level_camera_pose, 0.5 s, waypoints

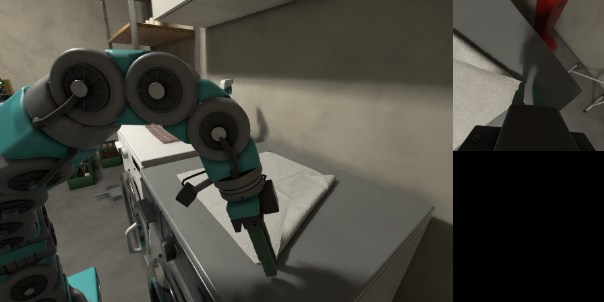R 74 282 242, 35 94 -5, -16 0 -99, 16. Camera 1155, 1 37 93, 100 -2 0
R518570311535594495484500401016

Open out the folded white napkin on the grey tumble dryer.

R523558318550587496490501400016
